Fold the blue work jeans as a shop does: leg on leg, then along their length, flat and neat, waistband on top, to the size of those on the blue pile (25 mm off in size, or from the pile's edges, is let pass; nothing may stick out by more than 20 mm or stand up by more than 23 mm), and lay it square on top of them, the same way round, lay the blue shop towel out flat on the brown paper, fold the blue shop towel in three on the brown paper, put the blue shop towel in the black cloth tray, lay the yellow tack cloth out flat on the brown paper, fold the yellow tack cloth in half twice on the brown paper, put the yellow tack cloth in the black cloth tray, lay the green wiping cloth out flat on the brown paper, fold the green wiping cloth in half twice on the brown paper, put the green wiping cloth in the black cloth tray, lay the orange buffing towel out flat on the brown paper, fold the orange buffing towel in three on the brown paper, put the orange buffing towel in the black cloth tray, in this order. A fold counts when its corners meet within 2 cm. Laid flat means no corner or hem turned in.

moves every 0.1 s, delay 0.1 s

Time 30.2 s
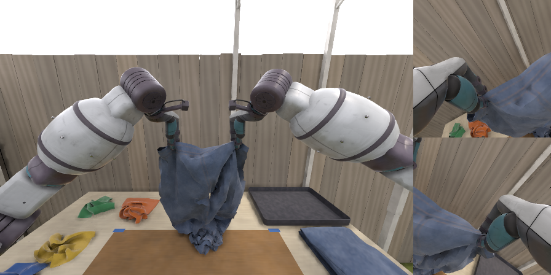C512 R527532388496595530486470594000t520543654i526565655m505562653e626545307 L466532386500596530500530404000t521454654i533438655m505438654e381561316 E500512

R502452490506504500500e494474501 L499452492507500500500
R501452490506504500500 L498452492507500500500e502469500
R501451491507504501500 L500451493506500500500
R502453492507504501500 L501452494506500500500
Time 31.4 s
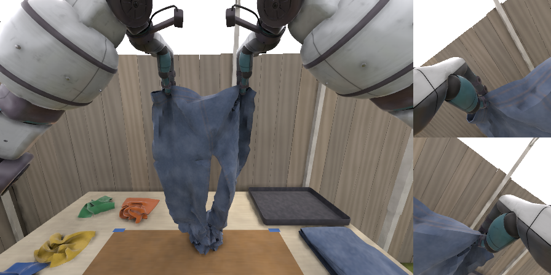C512 R529482380500587550500450587000t519543653i526565655m505562653e618519308 L466482380500587550500550413000t521454654i533438655m505438654e385530317 E500512

hold
R500496497 L499496497
R501490497501500500500e494501505 L500489497501500500500e508499504
R501481497e488501510 L501481497e513496506
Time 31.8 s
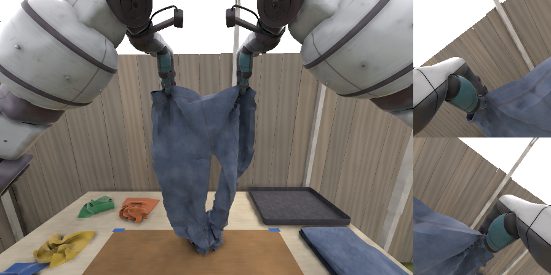C512 R529482380500587550500450587000t519543653i526565655m505562653e618518308 L465482380500587550500550413000t521454654i533438655m505438654e385530316 E500512

R501474497e484496510 L501475497501500500500e515489504
R500471496501501500500e483491508 L500471496e515485502
R499467495e484486504 L500467495501500500500e515480500
R499470495501500500500e488484500 L500470495e511480497
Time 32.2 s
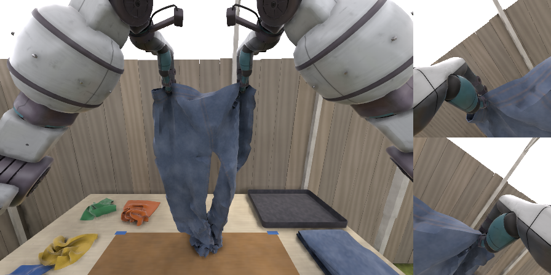C512 R529480382500586551500449586000t519543653i526565655m505562653e612526315 L466480382500586551500551414000t521454654i533438655m505438654e391535322 E500512

R500475496e491485497 L500476496e508482495
R501479498e491486496 L500479498e507484493
R500479500e491485494 L500479500501500500500e507483491
R500479501e490486493 L500479501e508484491
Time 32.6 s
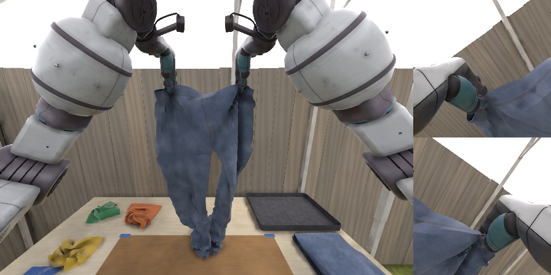C512 R529480388500585552500448585000t519543653i526565655m505562653e607531322 L466481388500586552500552414000t521454654i533438655m505438654e396538328 E500512

R499483501e488491494 L500484502e510488491
R500491503499500500500e488496493 L500491503499499500500e511493490
R500500507e488503493 L500500506498500500500e511500490
R501507509499500500500e490509499 L500507508
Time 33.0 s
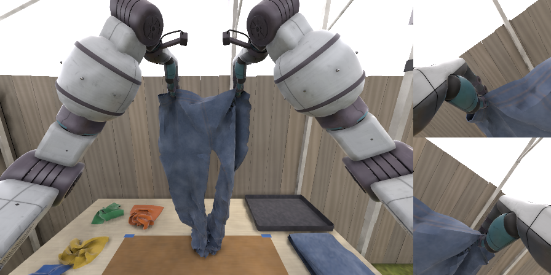C512 R529484399499586551500449586000t519543653i526565655m505562653e603538329 L466484399500586551500551414000t521454654i533438655m505438654e400544333 E500512

R500508506 L500508506e505507501
hold
L500492498501500500500
hold
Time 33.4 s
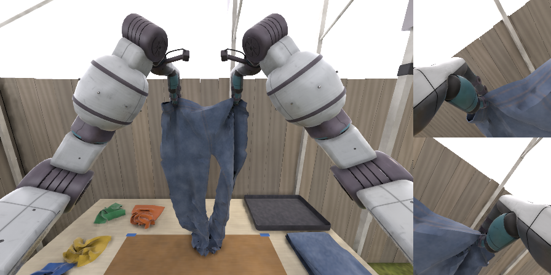C512 R529490405500587550500450587000t519543653i526565655m505562653e600543331 L466490405501587550500550413000t521454654i533438655m505438654e402549335 E500512

R500498495
R500498497500500500500
hold
hold
